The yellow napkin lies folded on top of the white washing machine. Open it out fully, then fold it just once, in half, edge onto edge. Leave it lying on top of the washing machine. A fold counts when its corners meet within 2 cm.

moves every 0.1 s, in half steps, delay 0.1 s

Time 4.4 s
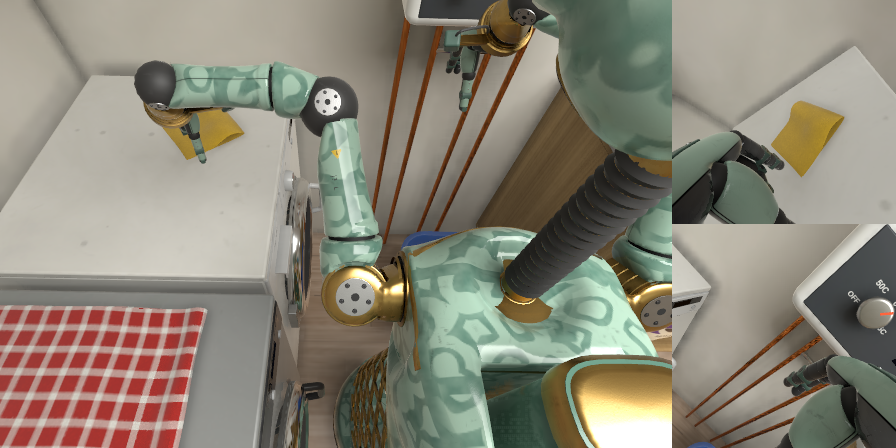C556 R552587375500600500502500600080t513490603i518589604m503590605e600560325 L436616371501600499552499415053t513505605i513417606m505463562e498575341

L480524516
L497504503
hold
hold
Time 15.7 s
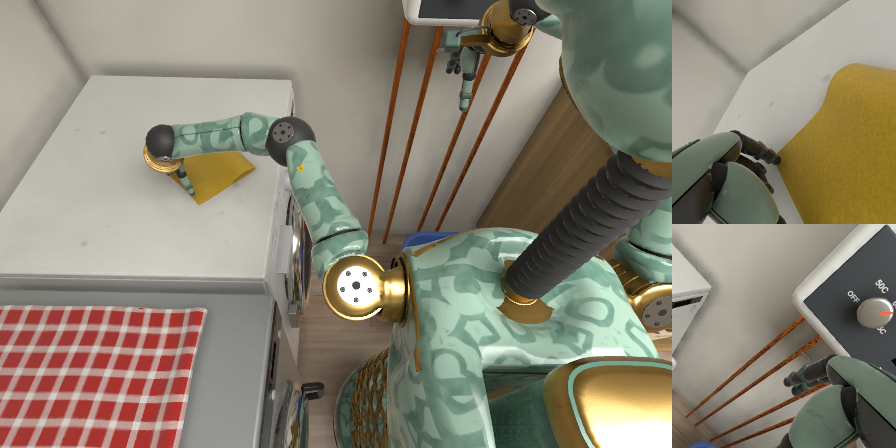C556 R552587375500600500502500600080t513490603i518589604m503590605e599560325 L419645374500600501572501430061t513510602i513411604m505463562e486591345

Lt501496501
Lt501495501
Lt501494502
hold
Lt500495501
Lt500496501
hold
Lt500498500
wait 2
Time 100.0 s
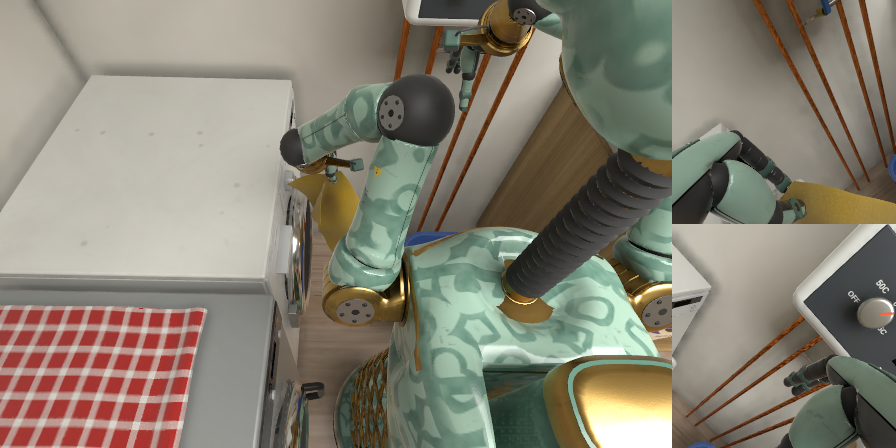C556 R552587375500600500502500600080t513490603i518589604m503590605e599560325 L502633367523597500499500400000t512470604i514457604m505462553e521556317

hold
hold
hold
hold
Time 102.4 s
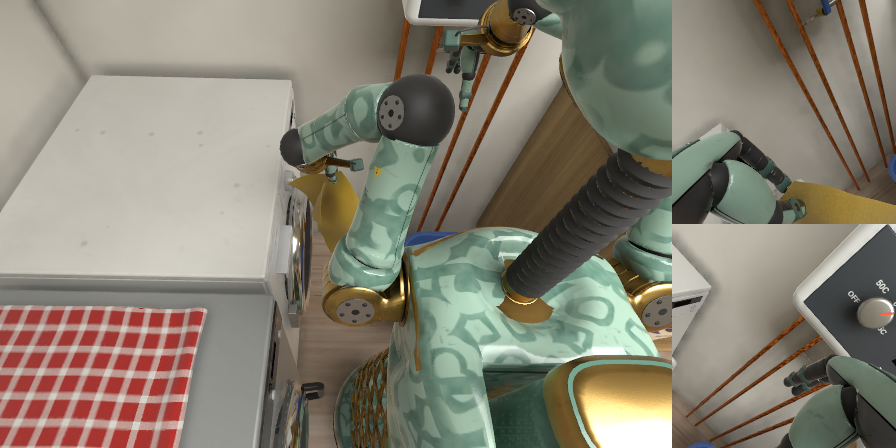C556 R552587375500600500502500600080t513490603i518589604m503590605e599560325 L502633367523597500499500400000t512470604i514457604m505462553e521556317

hold
hold
hold
hold
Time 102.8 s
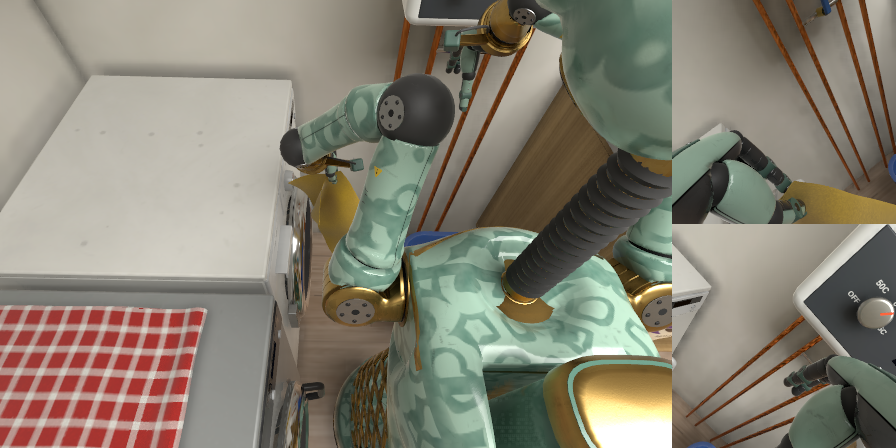C556 R552587375500600500502500600080t513490603i518589604m503590605e599560325 L502633367523597500499500400000t512470604i514457604m505462553e521556317

hold
L476496499499500506500
L452492498499500511500
L442492498500500513500
L441492497501500514500
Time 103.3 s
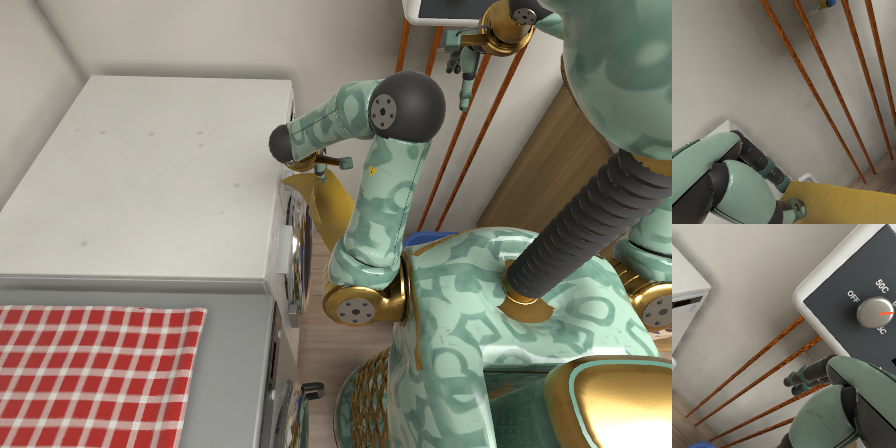C556 R552587375500600500502500600080t513490603i518589604m503590605e599560325 L494632367517599500499500400000t512470604i514457604m505462553e517556318

L441492497501500514500
L443494497500500516500
L443498497500500513500
L443502497500500510500
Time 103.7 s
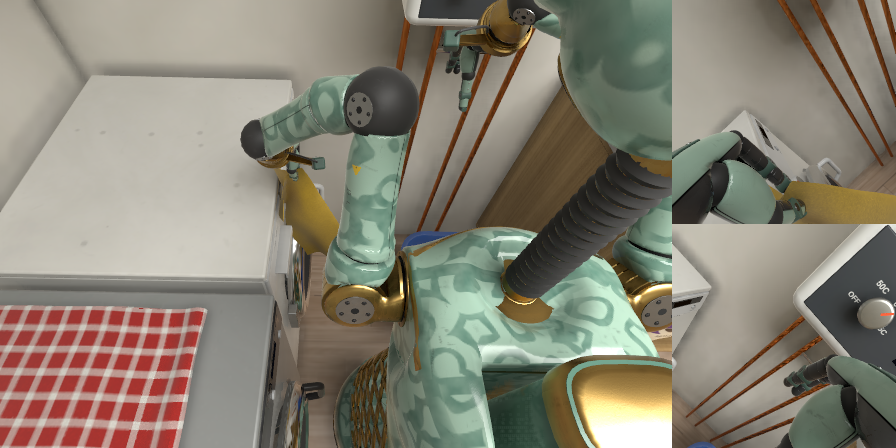C556 R552587375500600500502500600080t513490603i518589604m503590605e599560325 L480631367507600500498500400000t512470604i514457604m505462553e511556320

L442508495500500510500
L442510495500500510500
L443510497501500507500
L443510497501498507500
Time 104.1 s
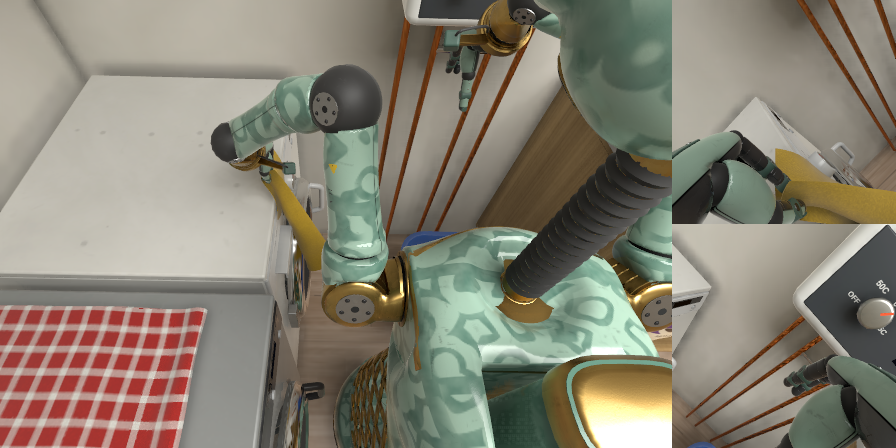C556 R552587375500600500502500600080t513490603i518589604m503590605e599560325 L467633366502600500498500400000t512470604i514457604m505462553e502558323

L442510495500498510500
L442510495500500510500
L442510495500500510500
L448510496501500507500
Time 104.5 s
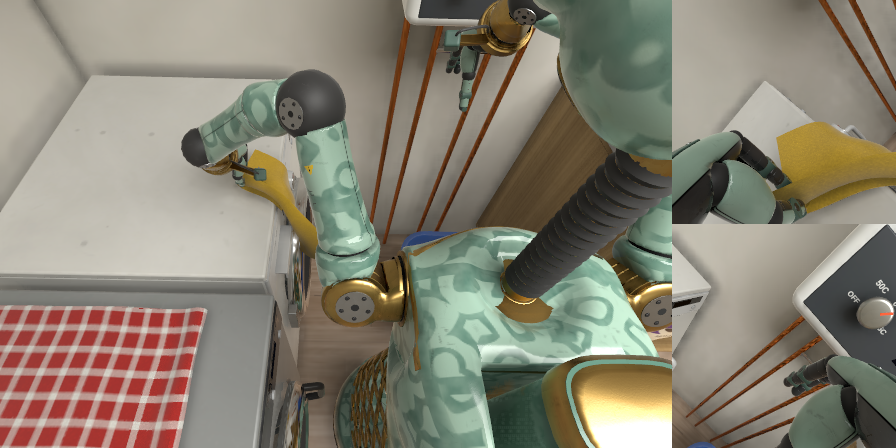C556 R552587375500600500502500600080t513490603i518589604m503590605e599559325 L453636366495600500498500400000t512470604i514457605m505462553e494561325

L469506497501500504500
hold
hold
hold
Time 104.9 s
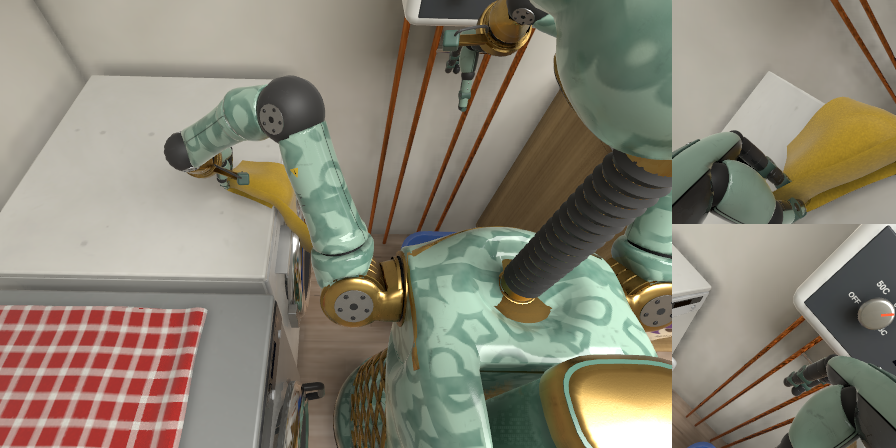C556 R552587375500600500502500600080t513490603i518589604m503590605e600559325 L449636366494600500498500400000t512470604i514457604m505462553e491562326

hold
hold
L500500497
hold
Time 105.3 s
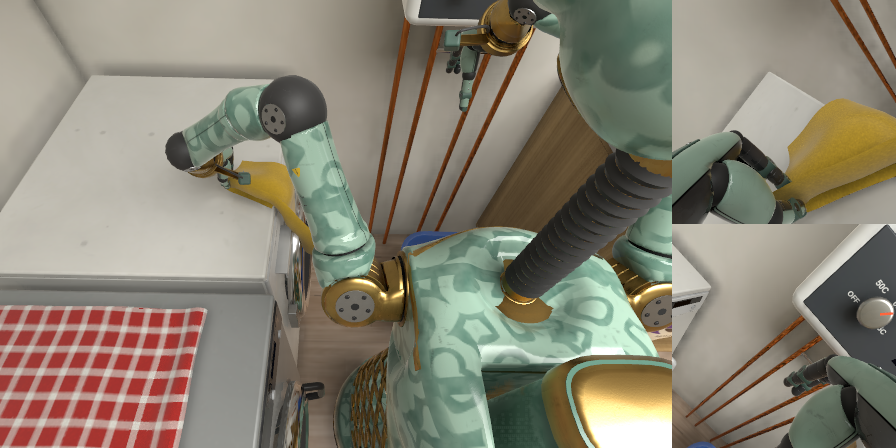C556 R552587375500600500502500600080t513490603i518589604m503590605e599559325 L449636366494600500498500400000t512470604i514457604m505462553e491563326

hold
hold
hold
hold
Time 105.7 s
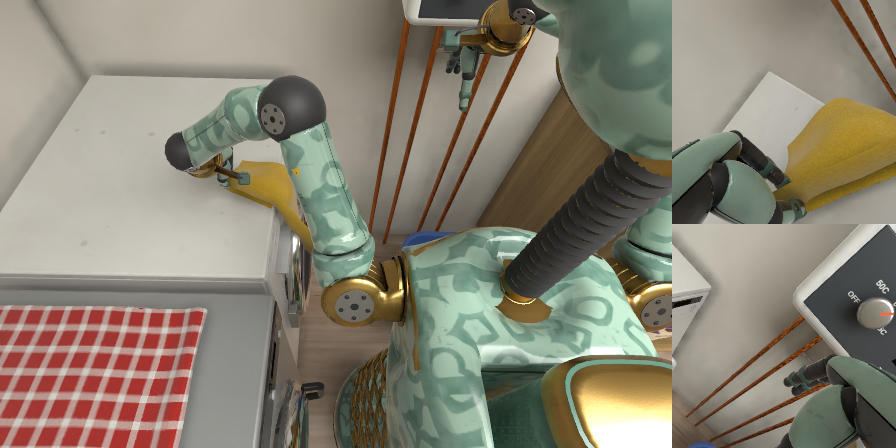C556 R552587375500600500502500600080t513490603i518589604m503590605e600559325 L449636366494600500498500400000t512470604i514457604m505462553e491562326

hold
hold
hold
hold
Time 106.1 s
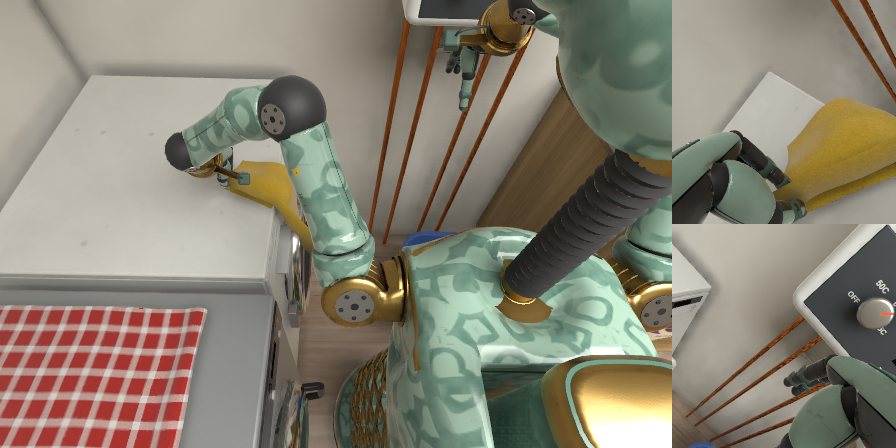C556 R552587375500600500502500600080t513490603i518589604m503590605e600559325 L449636366494600500498500400000t512470604i514457604m505462553e491563326

hold
hold
hold
hold
L476502496501498504500e480510501
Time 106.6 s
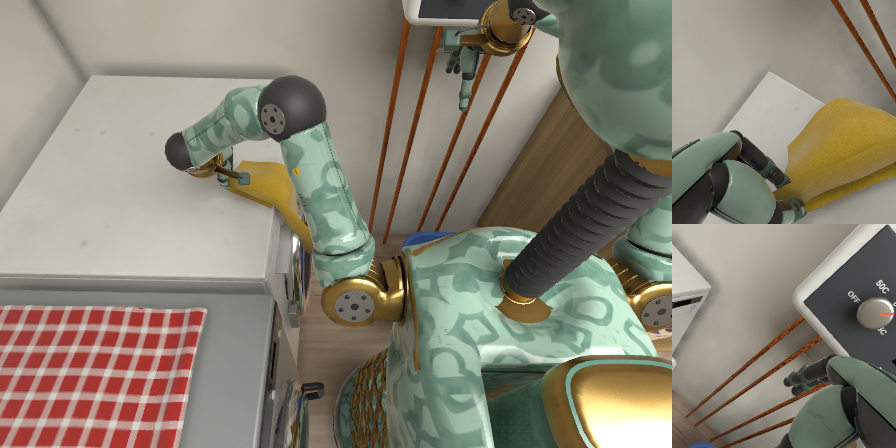C556 R552587375500600500502500600080t513490603i518589604m503590605e600559325 L449636366494600500498500400000t512470604i514457605m505462553e491563326

L451504496501496507500e466518502
L439506495499496508500
L438506493499496508500
L441506494501498507500
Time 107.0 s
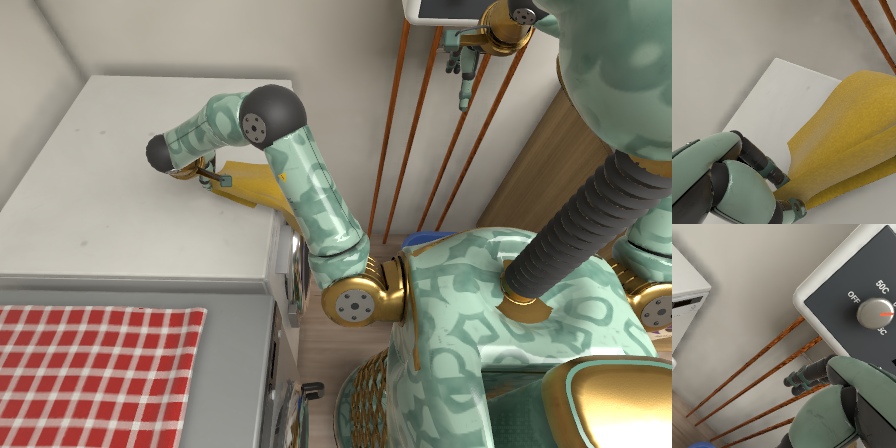C556 R552587375500600500501500600080t513490603i518589604m503590605e599560325 L436638365489599500501500400000t512470604i514457604m505462553e483567326

L444506494501498507500
L444506494500496510500
L444504494500496510500
L448504493499496508500
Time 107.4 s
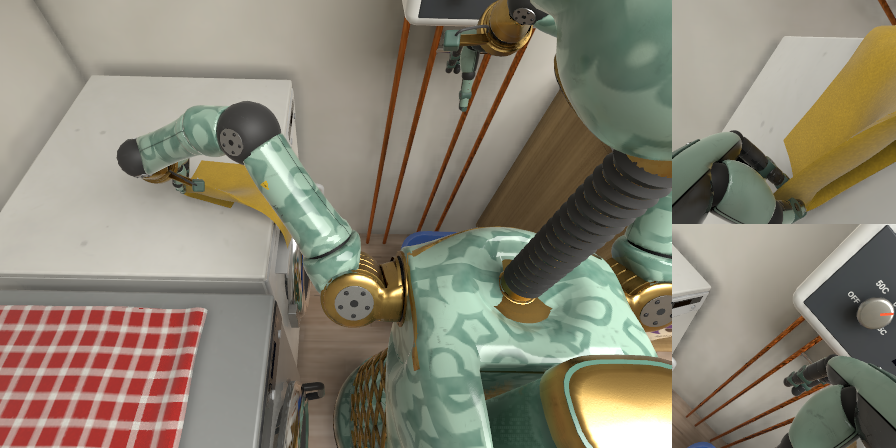C556 R552587375500600500502500600080t513490603i518589604m503590605e600560325 L423639364483599499503500400000t512470604i514457604m505462553e476573327

L454506494501496507500
L458504493502498509500
L458504493500498510500
L459504494500496510500
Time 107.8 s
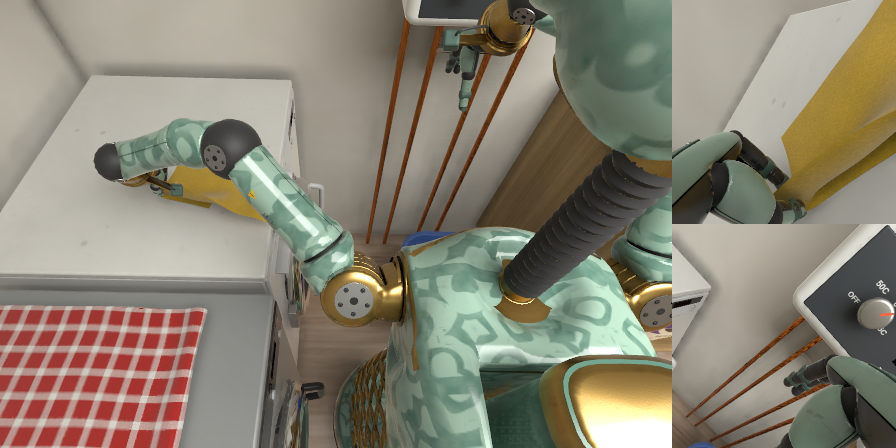C556 R552587375500600500502500600080t513490603i518589604m503590605e600560325 L413640363478597499505500400000t512470604i514457604m505462553e470579326

L461504493500496510500
L461504493500498510500
L462504492499498508500
L478502495
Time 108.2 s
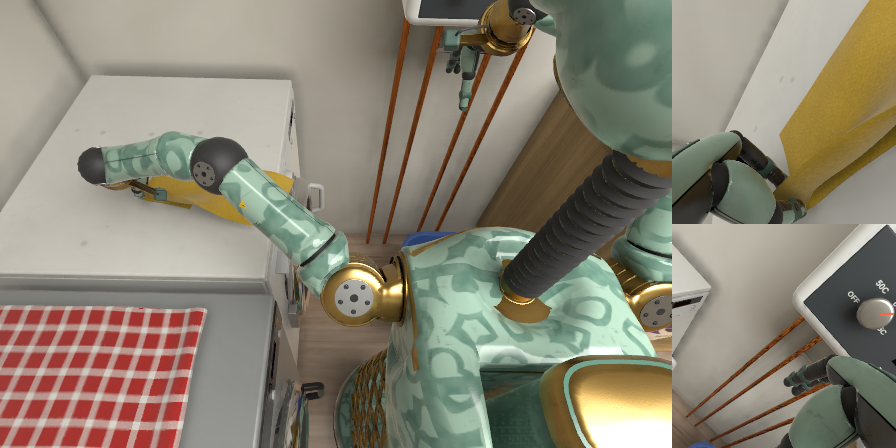C556 R552587375500600500502500600080t513490603i518589604m503590605e600560325 L403642362472596498507500400000t512470604i514457604m505462553e465586325

L495500497
L503498497501500502500
hold
L505498493
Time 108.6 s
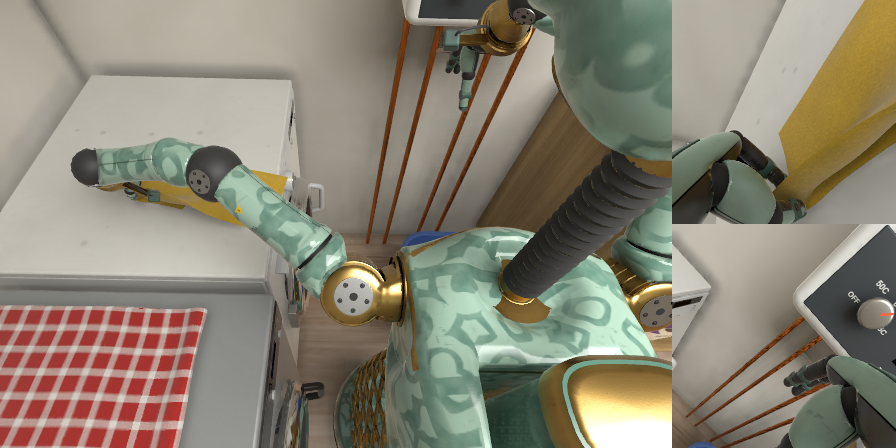C556 R552587375500600500502500600080t513490603i518589604m503590605e600560325 L402642362471596498507500400000t512470604i514457604m505462553e465587325

L500500477500492497500
L493500459502484493500
L490500449504480492500
L491500448504480492500e490494478
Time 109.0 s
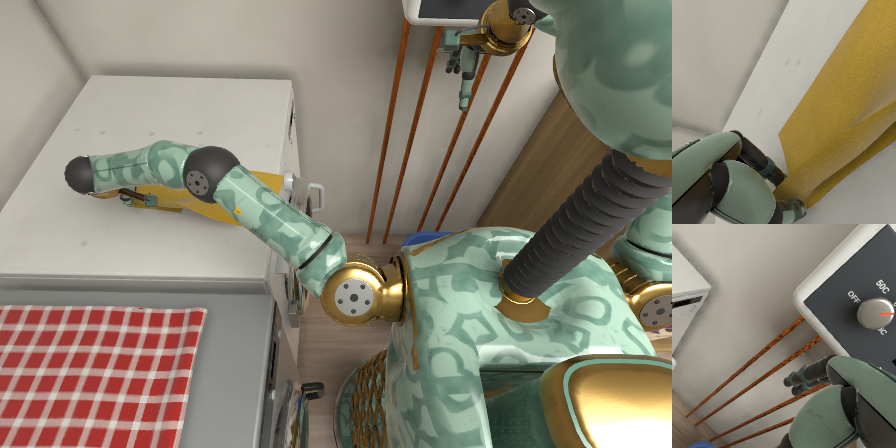C556 R552587375500600500502500600080t513490603i518589604m503590605e600560325 L400642355475597497517501401000t512470604i514457604m505462553e464585323

L493500449502482493500
L490500449502482493500
L491500451501480492500
L491500451501480492500
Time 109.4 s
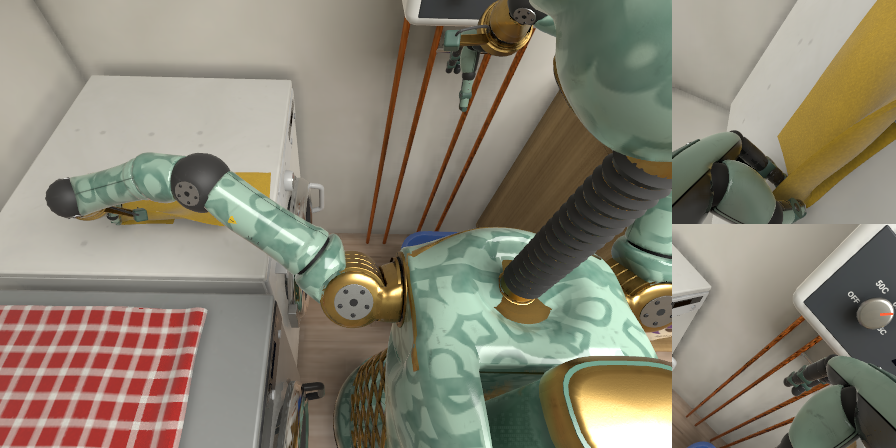C556 R552587375500600500502500600080t513490603i518589604m503590605e600560325 L398642345482598496531502405000t512470604i514457604m505462553e462584318

L490500449502482493500
L490498449502482493500
L490498449501480492500
L491500454502482493500
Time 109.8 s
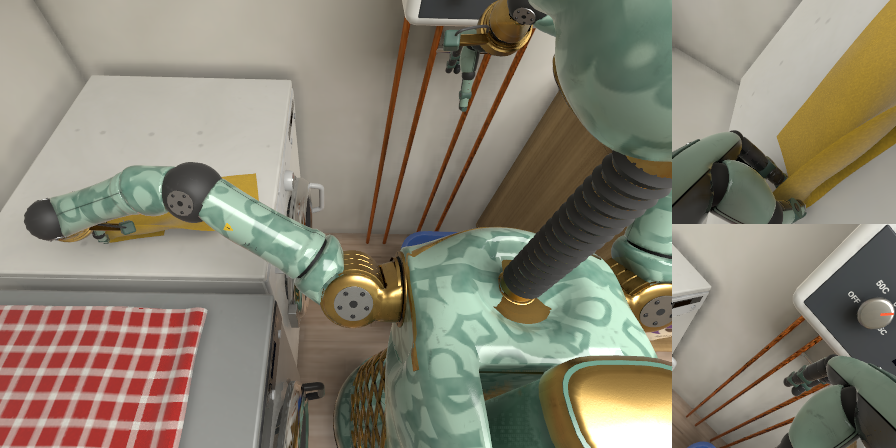C556 R552587375500600500502500600080t513490603i518589604m503590605e600560325 L395642334489599495544501410000t512470604i514457604m505462553e460584314

L497500471502488496500
hold
hold
hold
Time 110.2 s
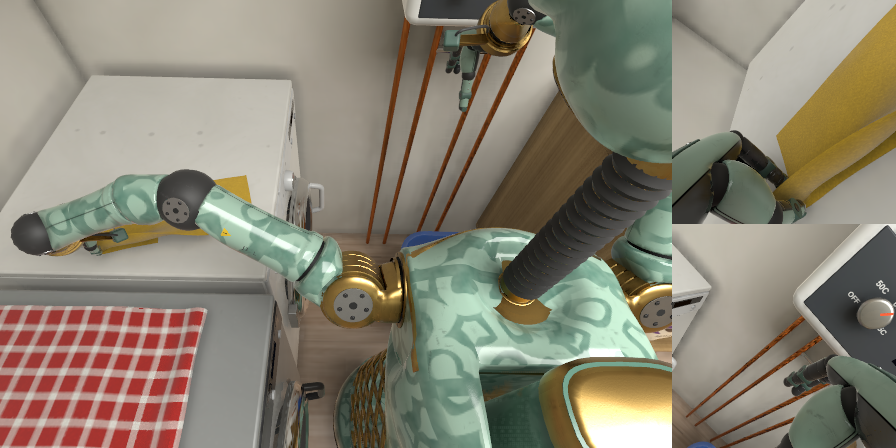C556 R552587375500600500502500600080t513490603i518589604m503590605e600560325 L394642331491599495549500413000t512470604i514457604m505462553e459584313

L503500497
hold
Lt502493498i501507498
Lt501512503i499486503m500501504
Lt501533502i498462502m500502505
Lt501539499i498456499m500501508
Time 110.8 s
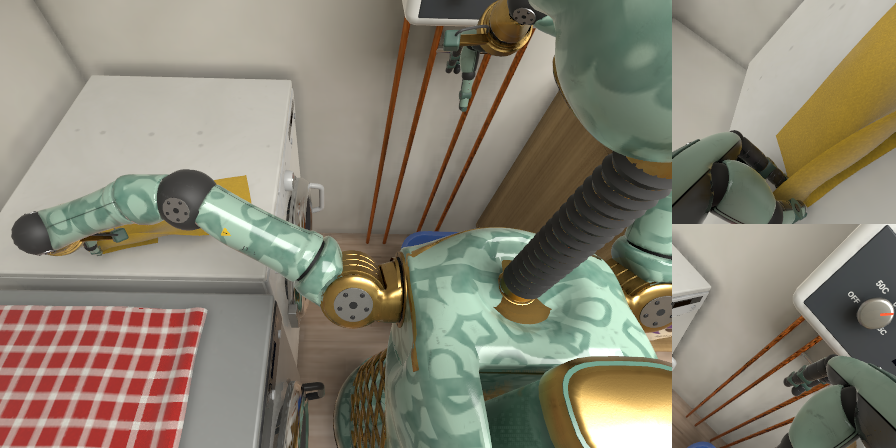C556 R552587375500600500502500600080t513490603i518589604m503590605e600560325 L394642331491599495549500413006t513475606i514451606m505463555e459585313

Lt500529497i500469496
hold
hold
hold
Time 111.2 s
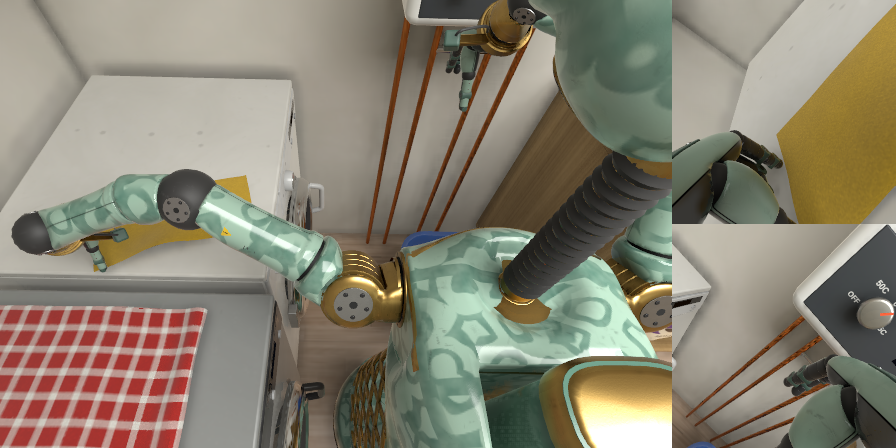C556 R552587375500600500502500600080t513490603i518589604m503590605e600560325 L394642331491599495549500413058t513510604i513414605m505464562e459585313

hold
hold
Li500497499
hold
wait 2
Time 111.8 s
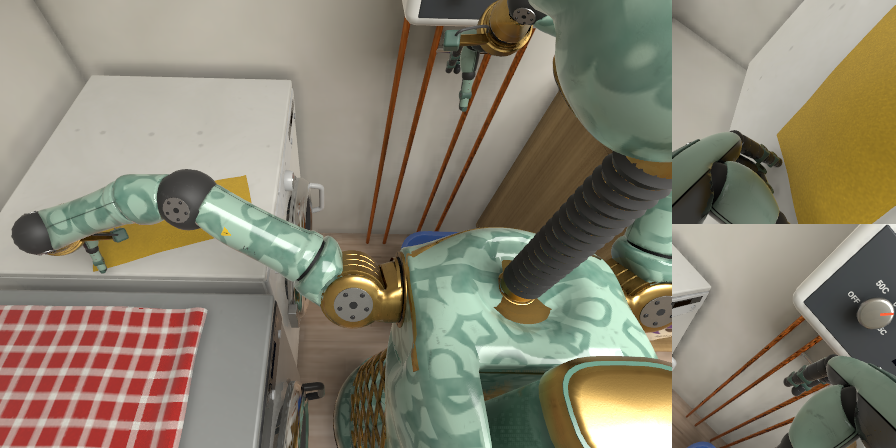C556 R552587375500600500502500600080t513490603i518589604m503590605e600560325 L394642331491599495549500413061t513511603i513412604m505464562e459585313

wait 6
L503476497
L505454496
L508450501
L512458506500502500500
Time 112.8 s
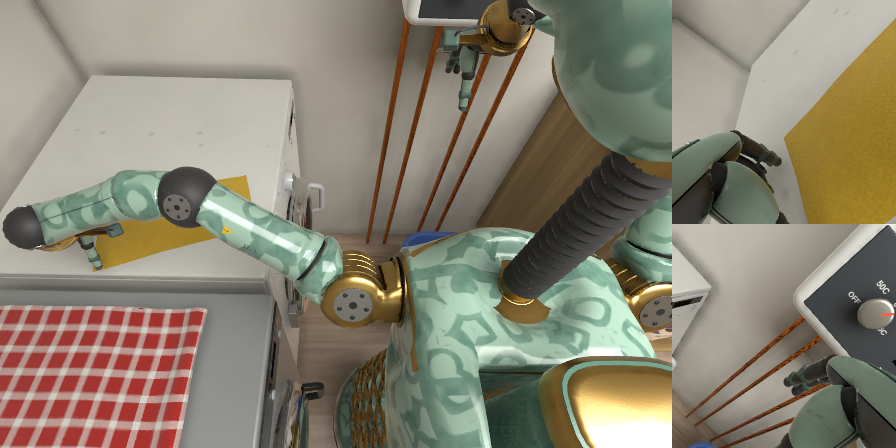C556 R552587375500600500502500600080t513490603i518589604m503590605e600560325 L394636331491599495549500413061t513511603i513412604m505464562e461582313

L520470512500514500500
L528482519500526500500
L536494525500532500500
L541500529500534500500
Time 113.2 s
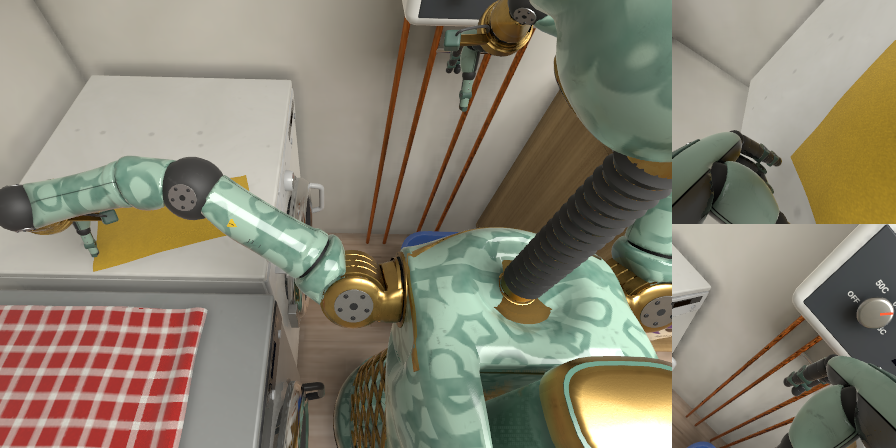C556 R552587375500600500502500600080t513490603i518589604m503590605e600560325 L398631334490599496537500407061t513511603i513412604m505464562e463579314

L544502532500536500500e504494502
L544504532500536500500
L544502529502536499500
L544502529502534499500
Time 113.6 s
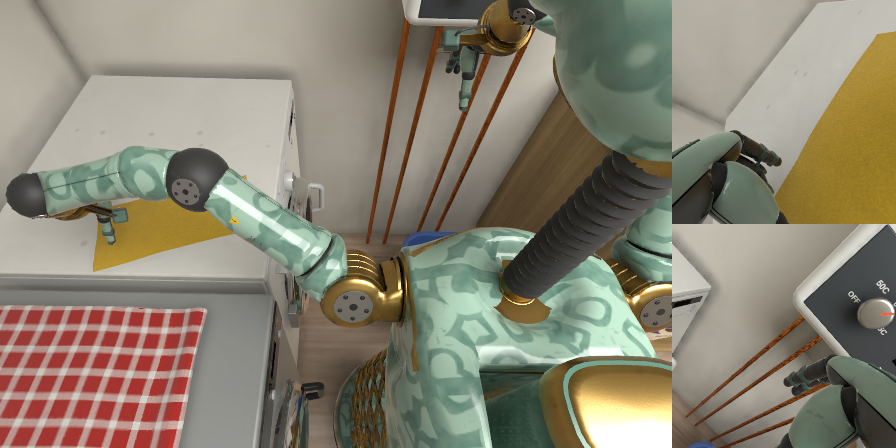C556 R552587375500600500502500600080t513490603i518589604m503590605e600560325 L407631342489599499511500401061t513511603i513412604m505464562e464577315

L542502530500534500500
L542504530500534500500
L542504530502536499500
L541506531502536499500
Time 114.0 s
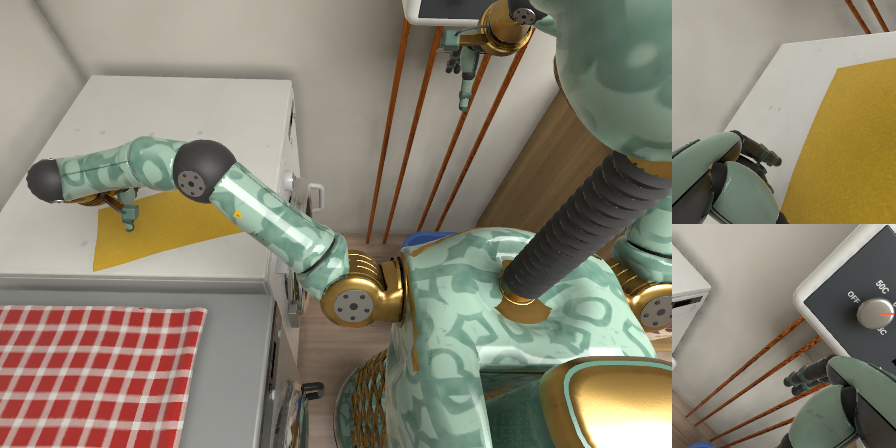C556 R552587376500600500502500600080t513490603i518589604m503590605e600560325 L415632349489599502485500401061t513511603i513412604m505464562e466577318

L542512530500534500500
L545516530500534500500
L546520532500534500500
L541522529500532500500
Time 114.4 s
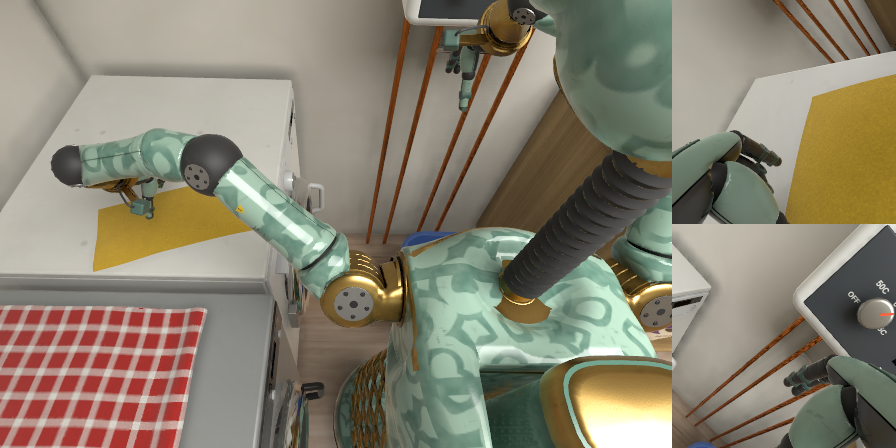C556 R552587375500600500502500600080t513490603i518589604m503590605e600560325 L424635357490599504460500408061t513511603i513412604m505464562e467578322

L527514517502520499500
hold
L505500496
hold
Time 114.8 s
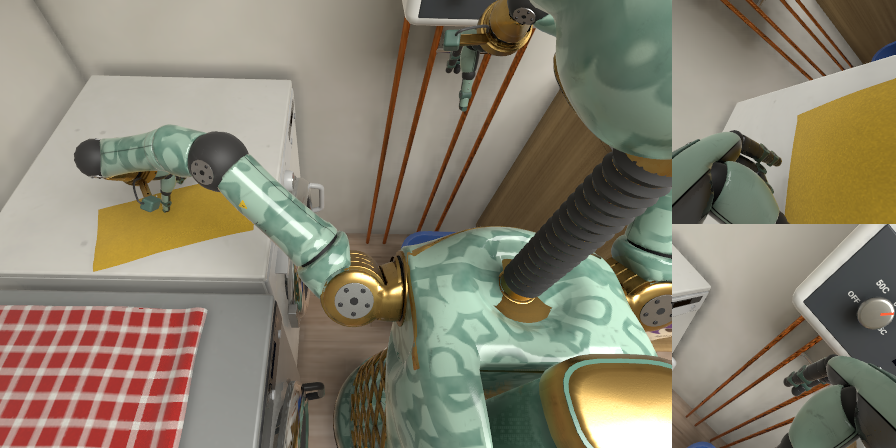C556 R552587376500600500502500600080t513490603i518589604m503590605e600559325 L428638360491599506449500414061t513511603i513412604m505464562e467580323

hold
hold
L503516497
L503530497
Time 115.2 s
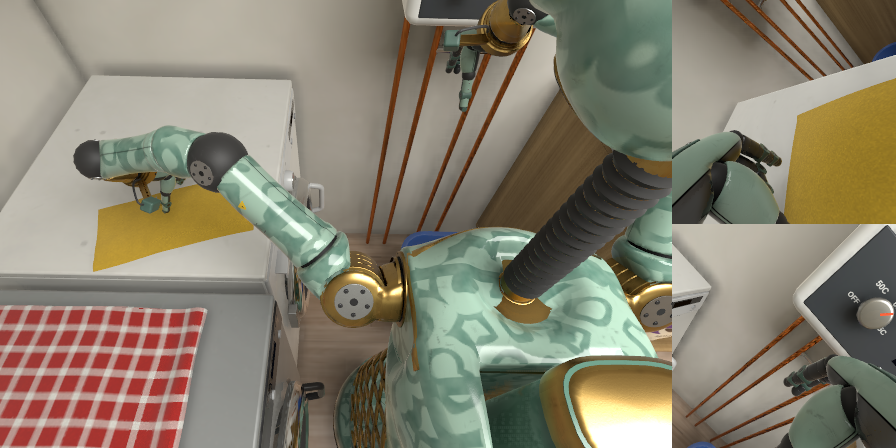C556 R552587375500600500502500600080t513490603i518589604m503590605e600560325 L428638360491599506449500414061t513511603i513412604m505464562e467580324

L503528497
L503520497
L503514497
L503512497
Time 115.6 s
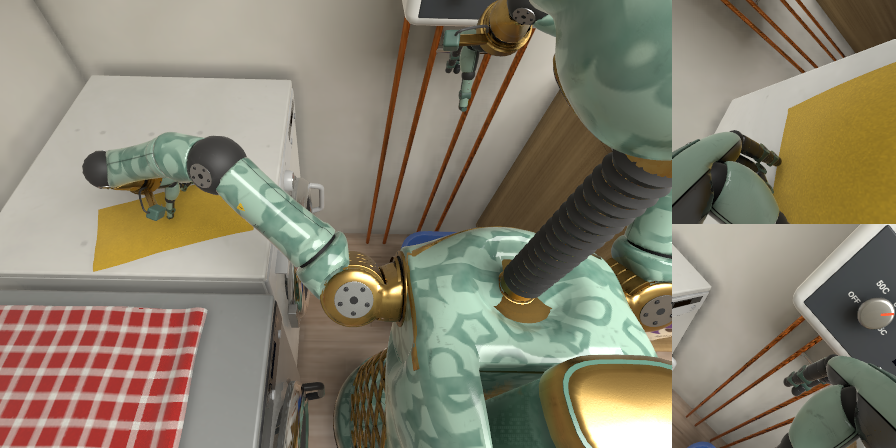C556 R552587376500600500502500600080t513490603i518589604m503590605e600560325 L428644360491599506449501414061t513511603i513412604m505464562e466582324

hold
hold
hold
L499504514500486497500
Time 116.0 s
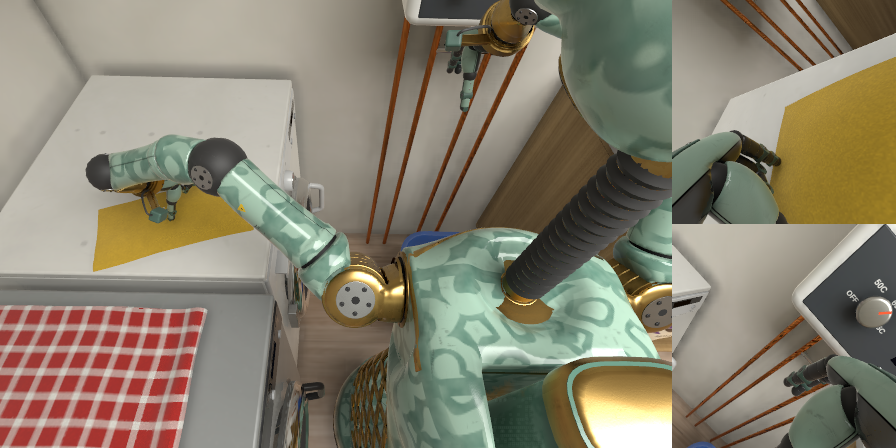C556 R552587375500600500502500600080t513490603i518589604m503590605e599560325 L429645360491599506449500414061t512511603i512412604m505464562e466583324

L495504532499470496500t501499501
L494504541499464496500i500499500
L495504538500462497500t501497501i500498499
L497504531500462497500t501496501e513496513
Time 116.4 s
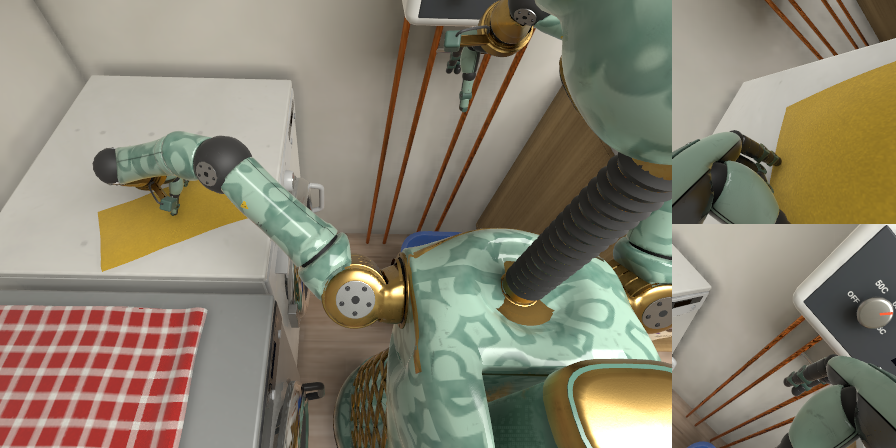C556 R552587375500600500502500600080t513490603i518589604m503590605e599560325 L427645367493600503468501405063t512513602i513412604m505464562e469584328

L498504523500462497500
L498504517500462497500t502495502
L499502514500462497500
L502502512500462497500t503495502
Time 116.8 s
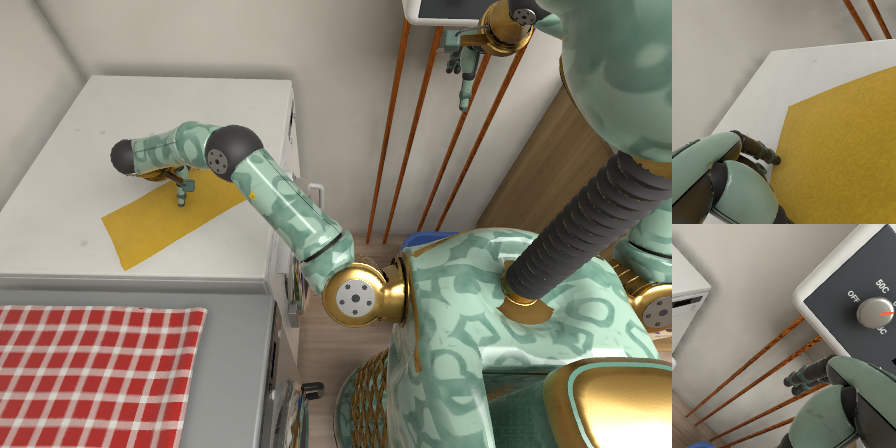C556 R552587375500600500502500600080t513490603i518589604m503590605e599560325 L426645372494600501495501400063t511512602i513410603m505464562e472581331

L503504510502462496500t503495502
L505504506503462497500
L508502501502462499500t504494502i500501500
L512504498503462497500t505494502
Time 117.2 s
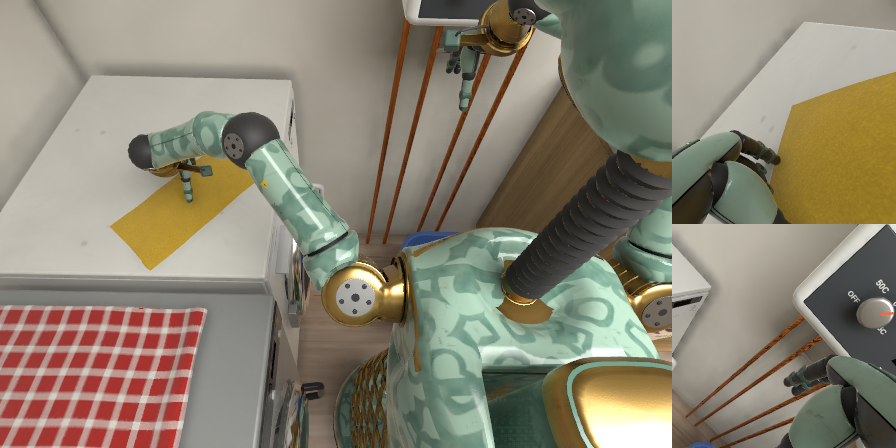C556 R552587375500600500502500600080t513490603i518589604m503590605e599560325 L427645374496600500523501403062t510511603i513410603m505464562e478579334

L513504497503462497500t505495501
L516504495503462497500t507495501
L519504492503462497500t507496501i500500501
L521504491503462497500t507498501
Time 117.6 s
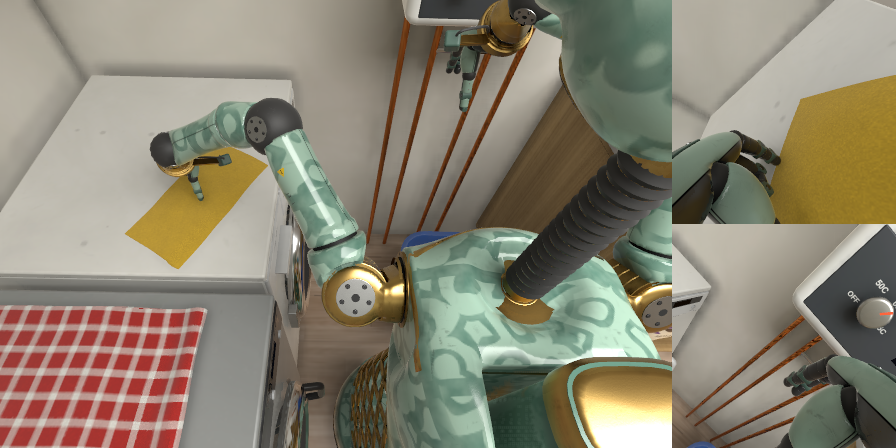C556 R552587375500600500502500600080t513490603i518589604m503590605e599560325 L429645373498600500549501413059t512508603i513411603m505464562e486576337

L519504492503464497500t505499501
L512504496503476497500
Lt503500500
L503506497501498502500t502500500
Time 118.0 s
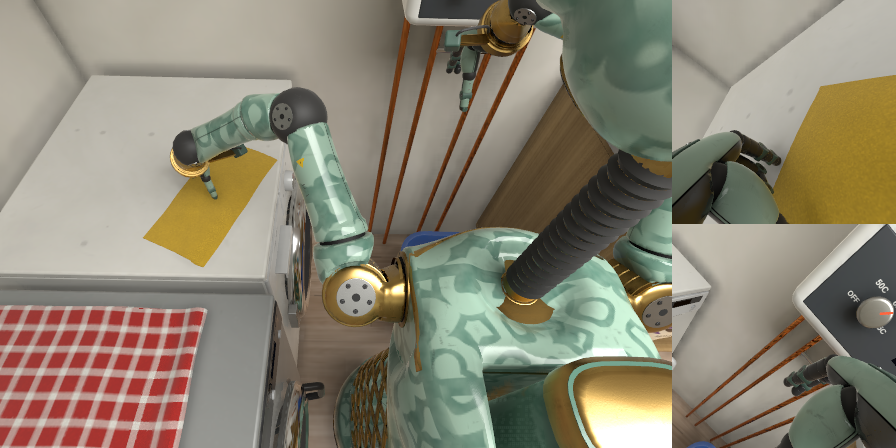C556 R552587375500600500502500600080t513490603i518589604m503590605e599560325 L432645372500600500566500425059t515509604i513411604m505464562e491575339

hold
L503504497t501500500
hold
Lt500500499
Lt500501499
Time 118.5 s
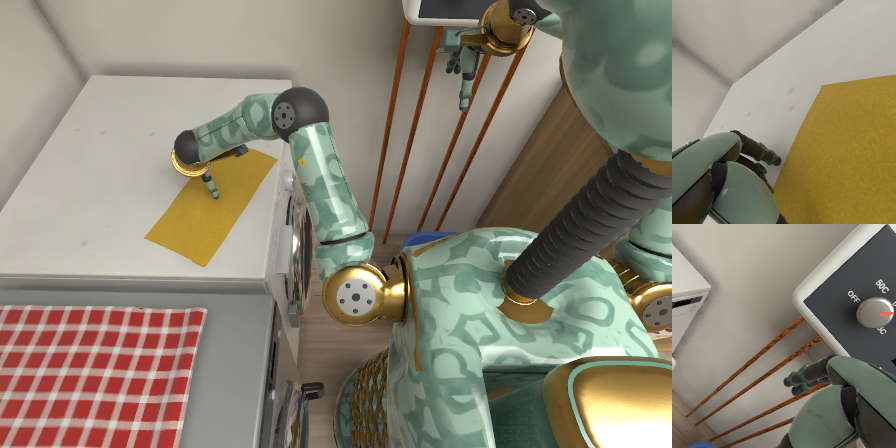C556 R552587375500600500502500600080t513490603i518589604m503590605e599560325 L432645372500600500566500425059t515509603i513411604m505464562e491575339

Lt501501499
hold
hold
Lt502500500
hold
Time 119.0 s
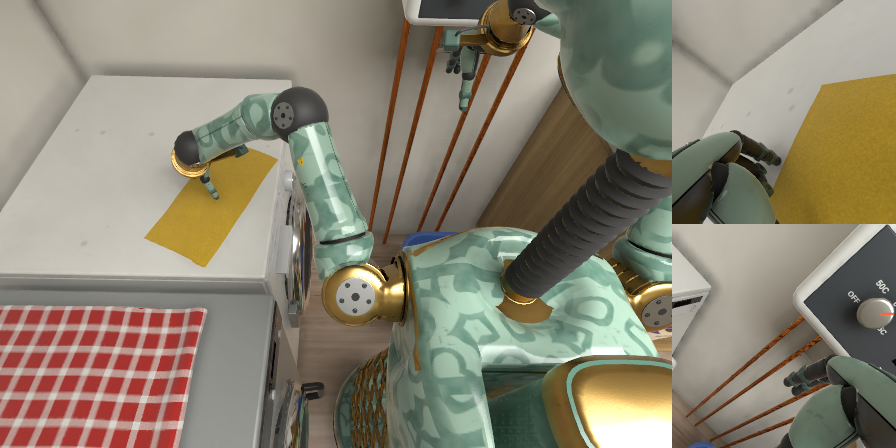C556 R552587375500600500502500600080t513490603i518589604m503590605e599559325 L432645372500600500566500425060t515510602i513411604m505464562e491575339

Lt502498500
hold
Lt501498500
Lt500497500
L502502499t499497501
Lt502497501
Lt499497501
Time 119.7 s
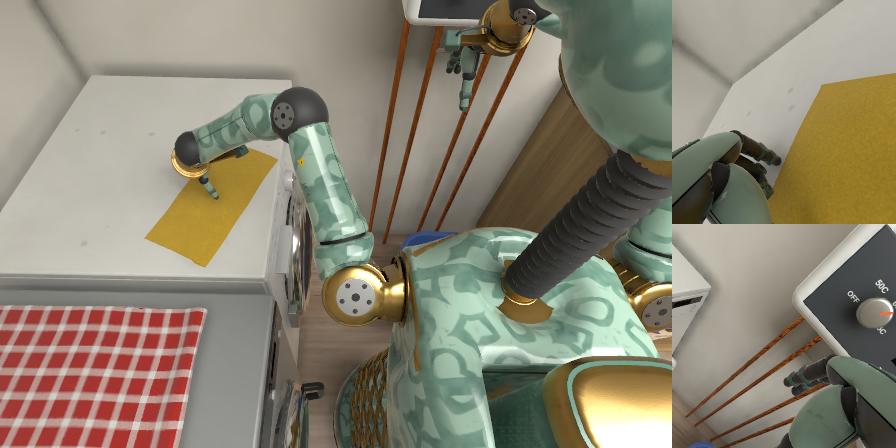C556 R552587375500600500502500600080t513490603i518589604m503590605e599559325 L432645372500600500566500425059t515509602i513411604m505464562e491575339

Lt502497500
Lt499497500
Lt502498501
Lt498498501
Lt502498501
L502502499t500498500
hold
L504500499507506505500e489490486
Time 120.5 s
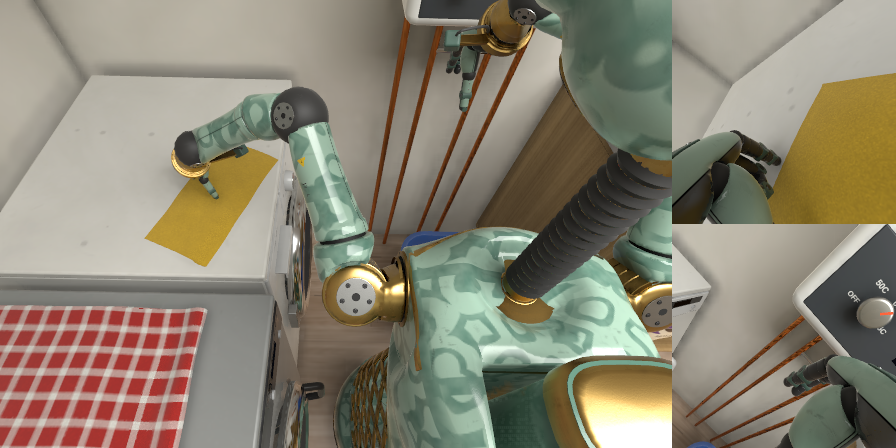C556 R552587375500600500502500600080t513490603i518589604m503590605e599559325 L432645372500600500566500425059t515508602i513411604m505464562e491575339

L508494501514516511500t499498501
L511494501514524511500t502498501
L513498503508530507500t499498501
L514500504503534500500t500498500
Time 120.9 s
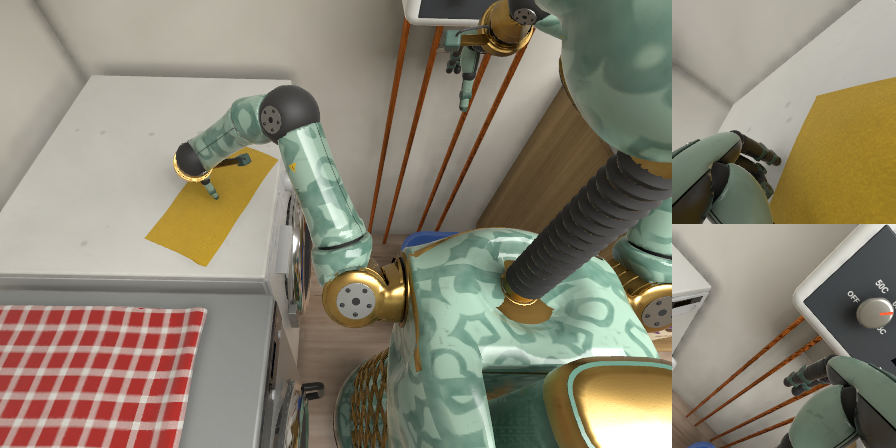C556 R552587375500600500502500600080t513490603i518589604m503590605e599560325 L434644373495600508553510415058t515508602i513411604m505464562e488571334

L514502504502534499500
L514502504501534502500t500499500
L514500504501536502500t502499501
L514500504501536502500t499499501
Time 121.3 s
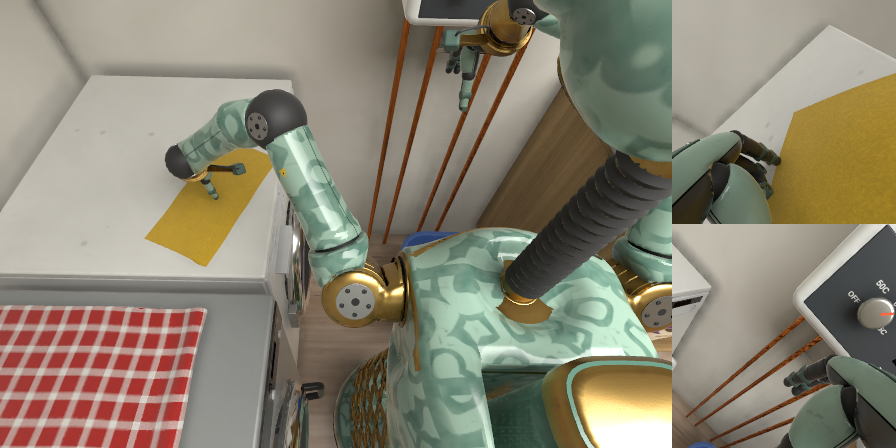C556 R552587375500600500502500600080t513490603i518589604m503590605e599560325 L437644374497600509529509405058t515508602i513411604m505464562e484572332

L515502503500534500500t501499500
L514504504493530498500t499498500
L511508504483526498500t502498500
L510508502483518498500t499498501
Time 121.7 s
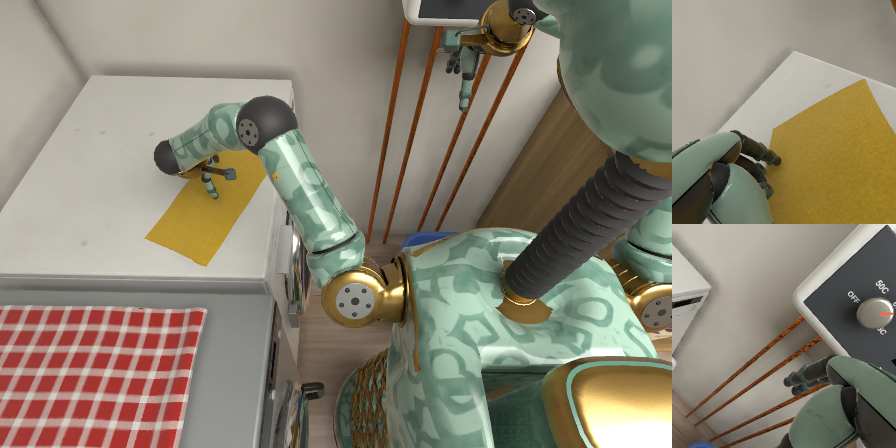C556 R552587375500600500502500600080t513490603i518589604m503590605e599560325 L439645375500600503507503400058t516508602i513411604m505464562e482575334

L506504501t501499501
Lt499501501
Lt496503501
Lt497503500
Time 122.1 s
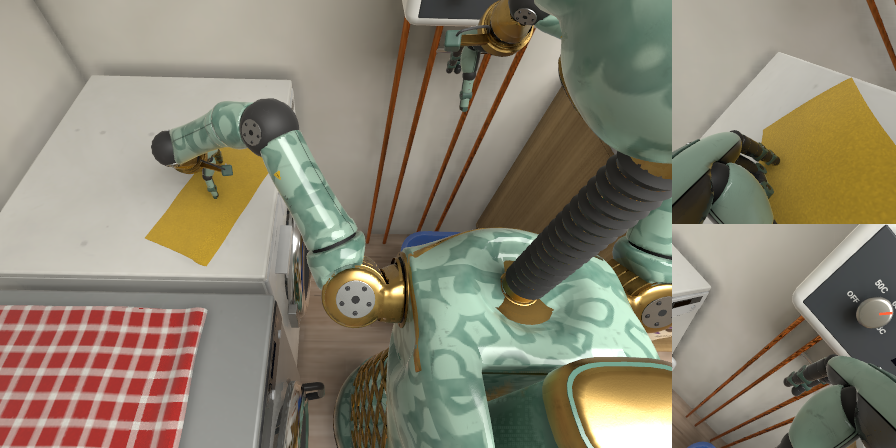C556 R552587375500600500502500600080t513490603i518589604m503590605e599560325 L440645376500600500504500400059t515508603i512410603m505464562e482576334

L500504497498496501500t499503500
L493504495500482500500t500502499i502501501
L486504496500472500500t500502499
L483504495500466500500
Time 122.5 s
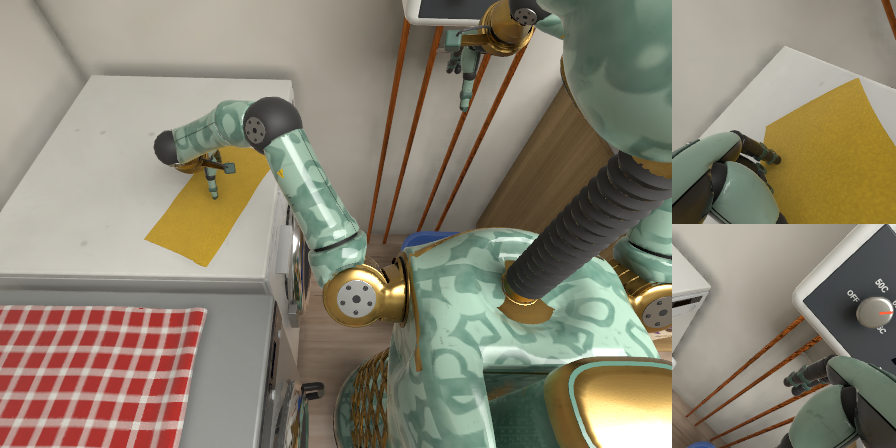C556 R552587375500600500502500600080t513490603i518589604m503590605e599560325 L438645376500600500515500401061t514510603i514411604m505464562e483576335

L483504495500464500500
L483504495497466500500t499501499i498502500
L485504494497470500500
L492504496498482501500t499500500
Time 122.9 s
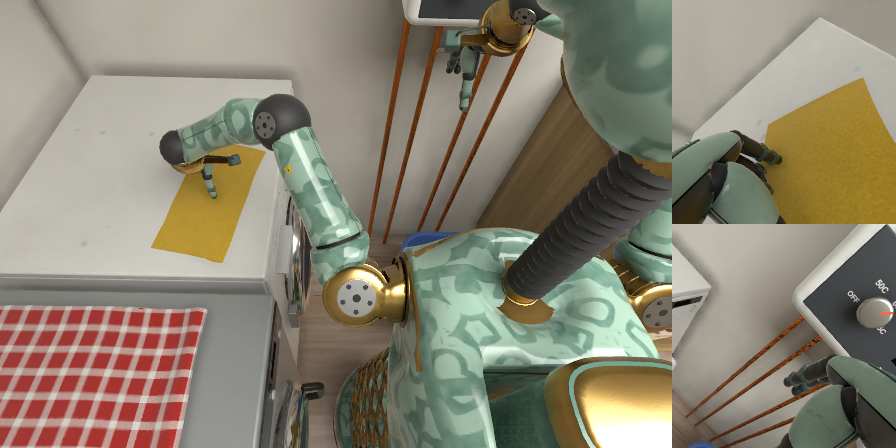C556 R552587375500600500502500600080t513490603i518589604m503590605e599560325 L435645375501600500538500407061t513511602i514412604m505464562e486576337

L497506497t500499501
hold
Li498498499
hold
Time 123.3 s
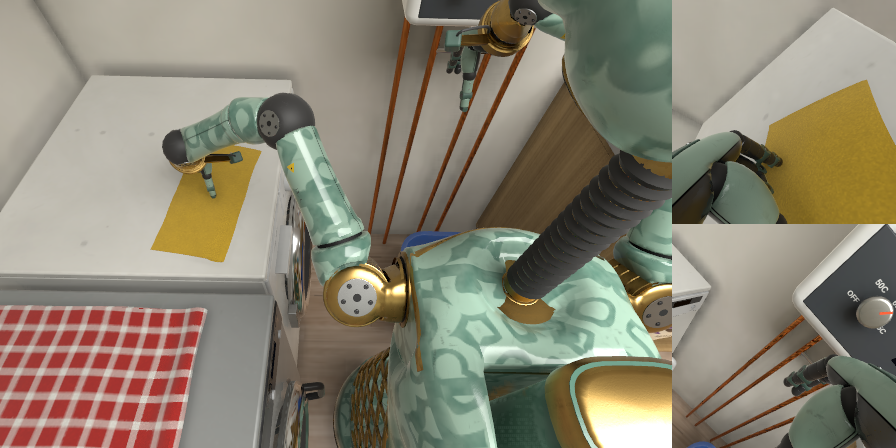C556 R552587375500600500501500600080t513490603i518589604m503590605e599560325 L435645375500600500540500408060t513511603i513413604m505464562e486576337

hold
Li499498499
hold
L499506496499498498500
Li500498499
hold
Li500498499
